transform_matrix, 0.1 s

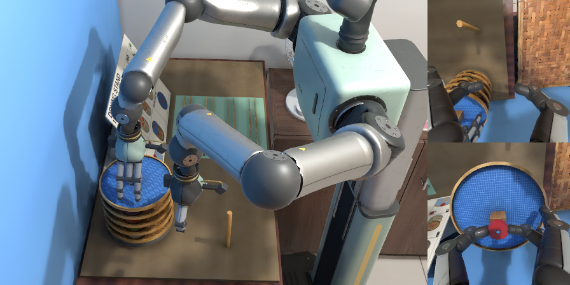R 582 -17 226, -1 0 -100, 27 96 -1, 26, tips 0 -23 129, 23 77 146, 0 20 130, -23 78 146. L 464 160 251, 0 0 -100, 36 93 0, 50, tips 0 35 131, 23 -103 129, 0 -33 132, -23 -103 129. Camera 559 983 1332, -13 -69 -71, -99 16 2
right matrix: -0.963 0.268 -0.006 0.582 0.268 0.963 -0.004 -0.017 0.005 -0.005 -1.000 0.226; gripper: 0.026; thumb: 0.000 -0.023 0.129; index: 0.023 0.077 0.146; middle: 0.000 0.020 0.130; ring: -0.023 0.078 0.146
left matrix: -0.932 0.362 0.003 0.464 0.362 0.932 -0.001 0.160 -0.003 0.000 -1.000 0.251; gripper: 0.050; thumb: 0.000 0.035 0.131; index: 0.023 -0.103 0.129; middle: 0.000 -0.033 0.132; ring: -0.023 -0.103 0.129

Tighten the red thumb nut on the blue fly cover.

right matrix: -0.913 0.408 0.001 0.583 0.408 0.913 -0.006 -0.017 -0.003 -0.005 -1.000 0.226; gripper: 0.011; thumb: 0.000 -0.011 0.123; middle: 0.000 -0.001 0.119
left matrix: -0.932 0.362 0.003 0.464 0.362 0.932 0.001 0.161 -0.002 0.002 -1.000 0.250; gripper: 0.051
